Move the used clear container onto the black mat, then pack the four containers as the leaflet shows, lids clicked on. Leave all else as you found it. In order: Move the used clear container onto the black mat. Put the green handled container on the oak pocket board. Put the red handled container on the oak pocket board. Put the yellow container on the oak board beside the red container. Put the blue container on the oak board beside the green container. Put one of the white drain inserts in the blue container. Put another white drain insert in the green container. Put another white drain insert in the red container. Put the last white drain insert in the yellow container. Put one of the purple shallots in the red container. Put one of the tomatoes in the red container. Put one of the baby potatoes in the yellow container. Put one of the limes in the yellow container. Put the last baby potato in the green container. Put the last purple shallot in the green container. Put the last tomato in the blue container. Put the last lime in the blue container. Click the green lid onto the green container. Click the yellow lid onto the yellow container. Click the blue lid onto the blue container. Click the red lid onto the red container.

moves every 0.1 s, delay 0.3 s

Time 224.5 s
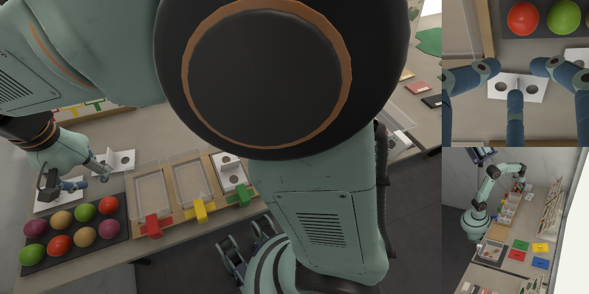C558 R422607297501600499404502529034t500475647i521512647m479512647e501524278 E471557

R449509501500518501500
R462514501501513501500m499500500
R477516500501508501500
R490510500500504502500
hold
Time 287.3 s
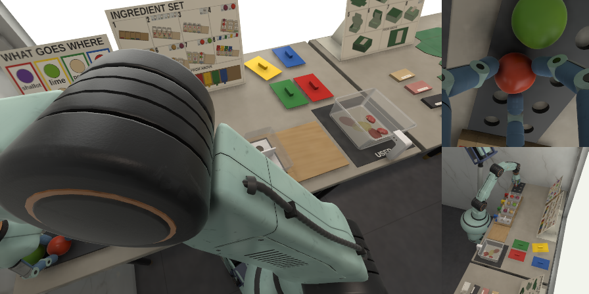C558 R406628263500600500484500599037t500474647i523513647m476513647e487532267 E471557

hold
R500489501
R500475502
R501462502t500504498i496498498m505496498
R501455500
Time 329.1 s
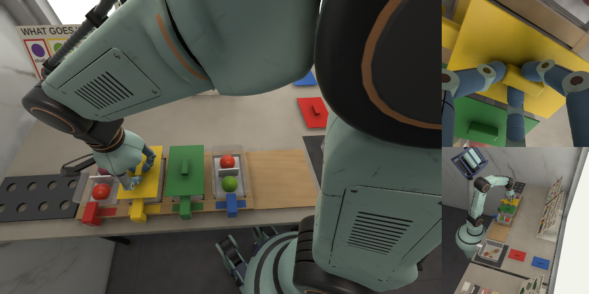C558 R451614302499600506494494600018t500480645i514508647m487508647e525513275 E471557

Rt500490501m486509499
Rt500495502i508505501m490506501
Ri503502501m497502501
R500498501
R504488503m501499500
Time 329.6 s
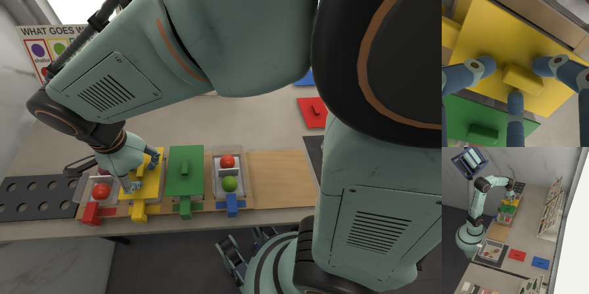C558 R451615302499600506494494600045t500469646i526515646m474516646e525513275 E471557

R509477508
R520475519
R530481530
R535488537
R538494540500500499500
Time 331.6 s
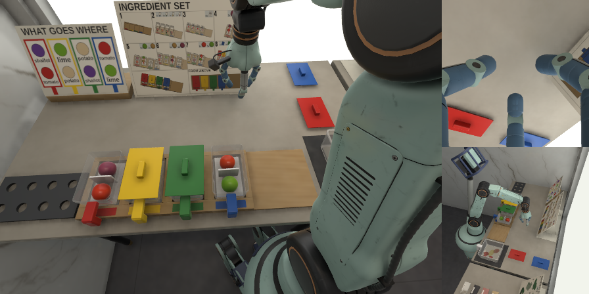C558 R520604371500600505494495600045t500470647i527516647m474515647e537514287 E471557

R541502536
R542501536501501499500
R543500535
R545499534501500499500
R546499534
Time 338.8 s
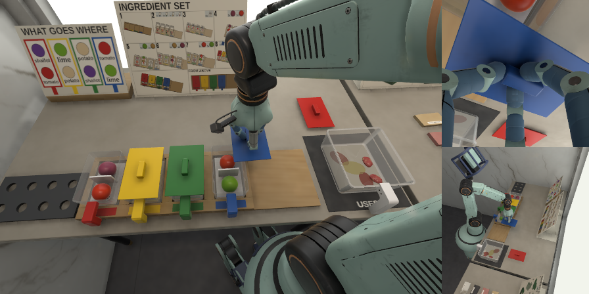C558 R517610320509600504494497600015t500481644i513507646m487507646e553508250 E471557

R491500488
R497499497
R499499500
Rt500522488i462483468m536485470
hold
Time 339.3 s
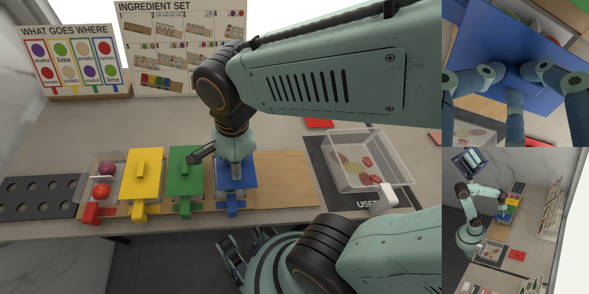C558 R509609306509600502494498600015t500481644i513507646m487507646e559508250 E471557

hold
R498504499501499500500
R495508498
R494508498501499501500
R495507498501499501500
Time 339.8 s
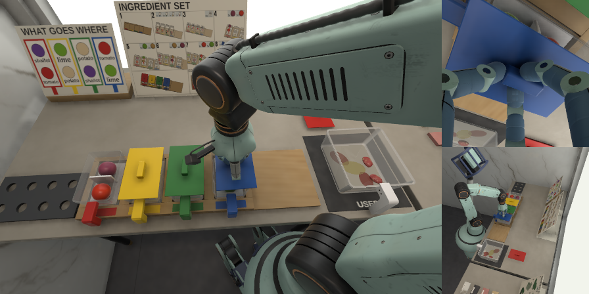C558 R509610306509600503494498600015t500482644i513507646m488507646e559508250 E471557

R496504500
R496501503
R495500505
R496501504
R498503502502500503500
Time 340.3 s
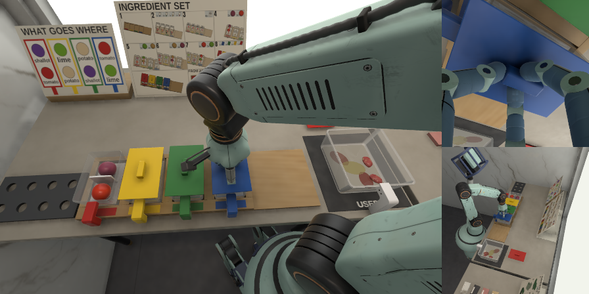C558 R506613306508600504493497600015t500482644i513507646m488507646e558508253 E471557

R501504501503500505500
R502505499503500505500
R501505499503500505500t500521489i462484468
R501506499
R501509499i462484467m536486471
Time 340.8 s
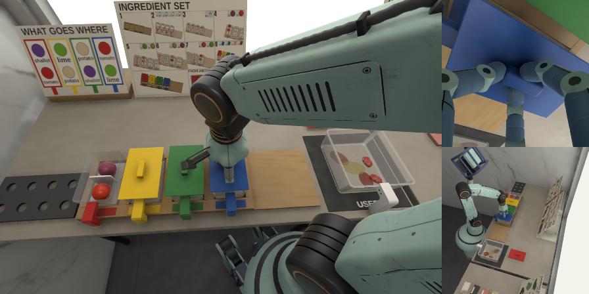C558 R505615307503600507493493600015t500482644i512507646m487507646e558508251 E471557

Ri463484469
Rt500523487i466480471m533481472
R500503500
R500499500
R500495500
R500492500
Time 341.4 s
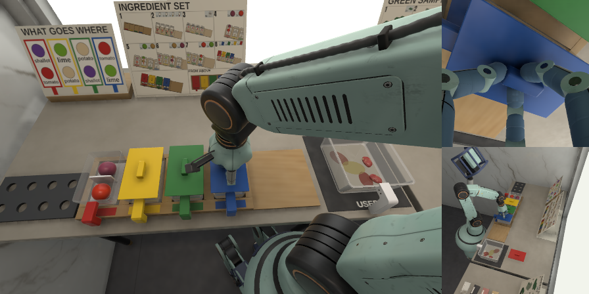C558 R506615307500600509493491599015t500482644i512507646m487507646e560508249 E471557

hold
hold
R500499500
hold
Rt500519490i472485480m527486481
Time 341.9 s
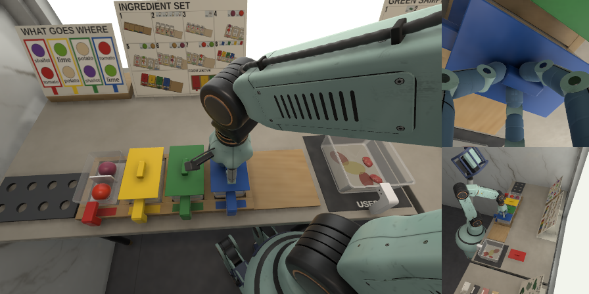C558 R506613306500600509493491599015t500482644i512506646m487506646e561508249 E471557

R500503500t500507497i490494495m510495495
R500507500t500499500i501500500m499500500
Rt500497500i502501500m497501500
R500501499t500496500i504502500m496502500
Rt500488501i513508499m488508499
Rt500484502i515510499m489508500
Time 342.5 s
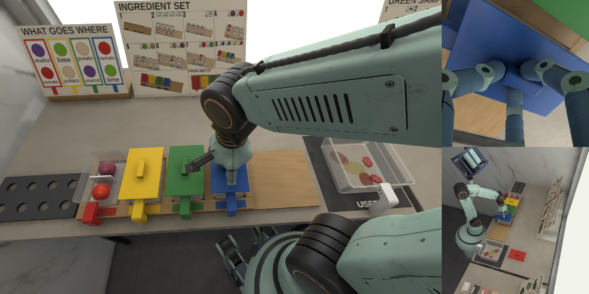C558 R506615306500600509493491599020t500479645i515507647m485507646e560508249 E471557

Rt500483502i511507500m492506500
R500501500t500485503i503503501
R501500500t500487503i499500501
R504489503
R509478508
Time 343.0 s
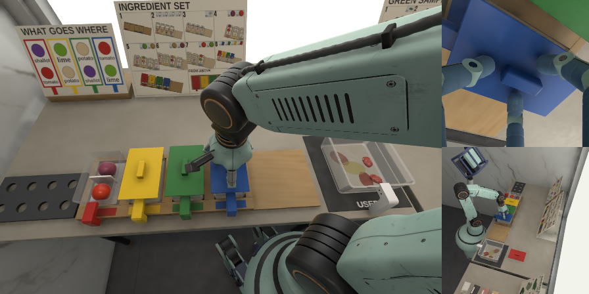C558 R506615306500600509493491599048t500467645i528516646m474515646e560508249 E471557

R519475520499500500500t500506500
R527480532t500512499
R531488538t500512499
R534495540499500499500
R535499541
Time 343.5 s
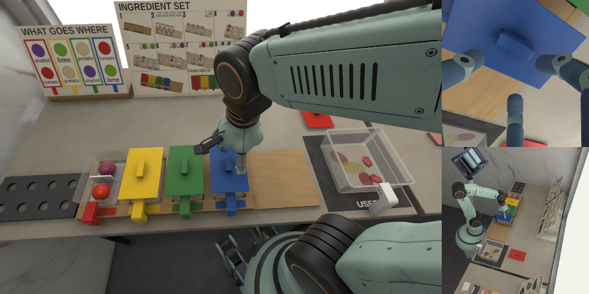C558 R513605315499600507493493600049t500463647i526515647m474515646e557509243 E471557

R534501542500500499500
R536501541500500499500
R538500539500500499500
R540500537499500499500
R541500536
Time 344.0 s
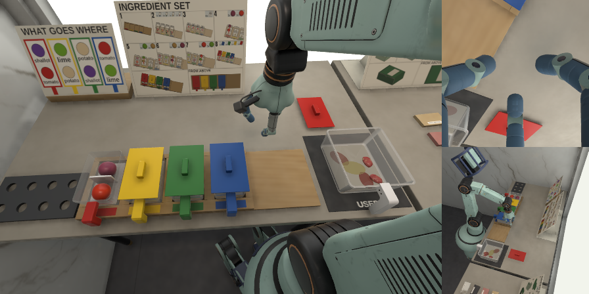C558 R533604337499600505493495600045t500470647i526515647m474515646e543508254 E471557

R543501535
R545501534499501499500
R546501530
R547502526499500499500
R548503522499500499500
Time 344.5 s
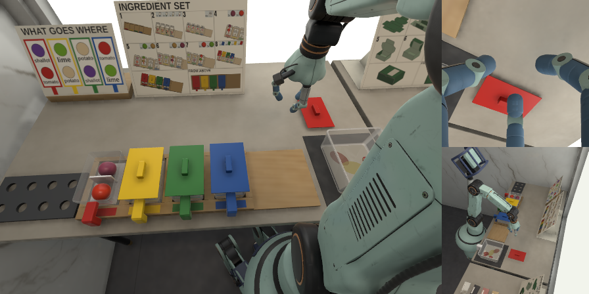C558 R556603356499600503494497600045t500470647i526515647m474515646e541510275 E471557

R548507521499500499500
R542519517
R533530514
R519532508500500499500
R506527503
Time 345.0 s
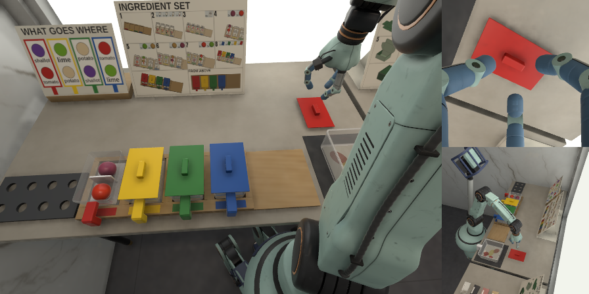C558 R581607368499600500493500600045t500470647i526515647m474515646e550516292 E471557

R500515500
hold
R500501500
hold
hold
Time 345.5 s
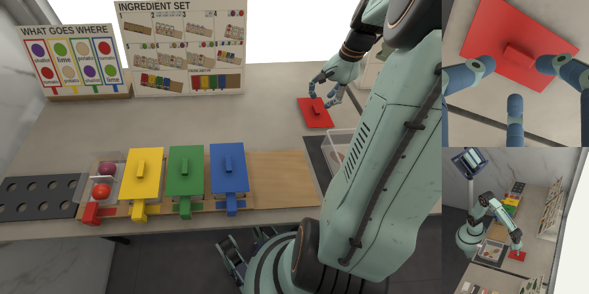C558 R586618370500600500493500600045t500470647i526515647m474515646e553519299 E471557

hold
R499509500t500503499i497498499m502499499
R499519500500501500500t500506498i492495497m507496498
R499524501t500502500i498498499m502499500
R499524501t500505499i493496498m506497499
R500521501t500502501i499499501m501499501
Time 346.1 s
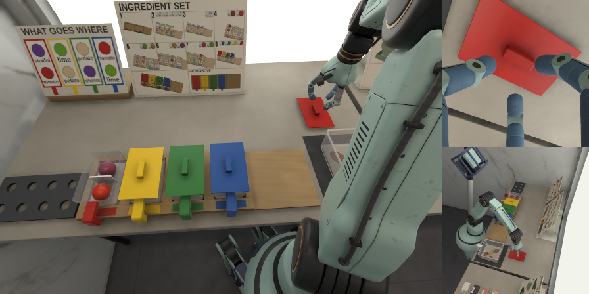C558 R586623371500600500494500600039t500473646i524514646m475514645e554520300 E471557

R500516500t500503501i499499502m502499501
R500509500t500497501i499500502m502499501
Ri497499501m503499501
Ri496498500m503498500
R500502500t500499500i496498500m504498500
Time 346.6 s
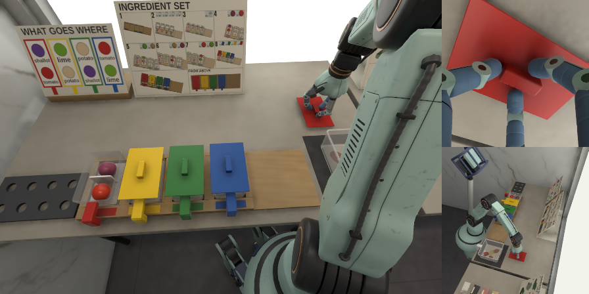C558 R586632371500600500494500600031t500476646i520511646m479512646e555523304 E471557

Ri495498500m504498500
Ri495498500m504498500
Rm504498500
Ri495497500m500501500
Ri495497500m499500500
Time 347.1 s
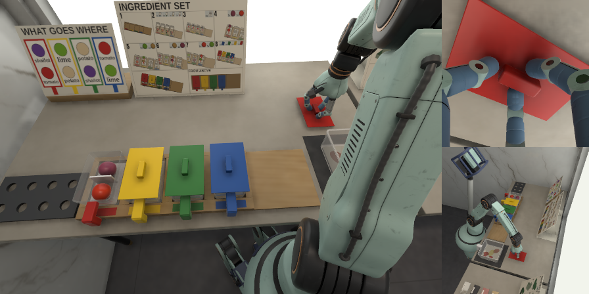C558 R586632371500600501494499600028t500473646i517510647m483510647e555522304 E471557

Ri495497500
Ri495497500
Rt500506498i492495495m508496496
Rt500517493i478487485m523488487
Rt500527487i468482473m534482475
Rt500527485i466482470m535481472
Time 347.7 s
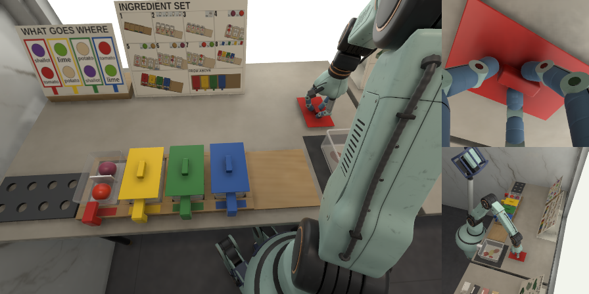C558 R585632371499600501494499600025t500473646i513507648m482509647e555522304 E471557

Rm534482473
Rt500525486
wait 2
R500491500
R500479500
R499468500
R498461499
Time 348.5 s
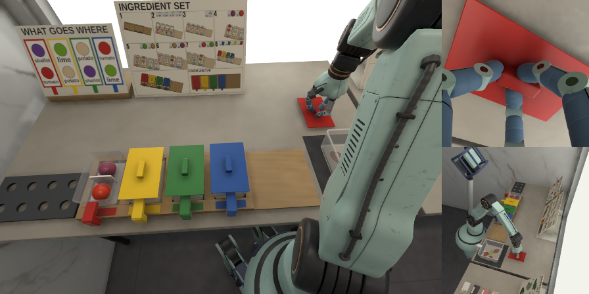C558 R586632371500600500494500600017t500479645i510505645m485507645e555522304 E471557

R499458500
R500460501
R500469501
R500479500
R500489500
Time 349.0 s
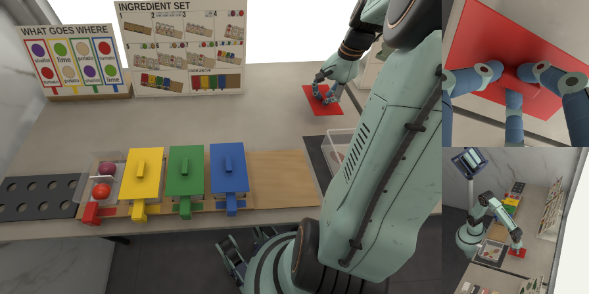C558 R585612371500600501494499600017t500479645i510505645m485507645e552518296 E471557

R500497500i467484471m535483472
hold
hold
R488501494
R474501486
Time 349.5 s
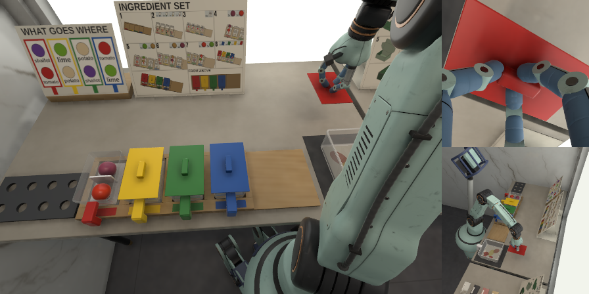C558 R585605371500600500494500600017t500479645i510505645m485507645e551517294 E471557

R463500478499500499500
R457499474
R455499473
R455499472
R454499472499500500500
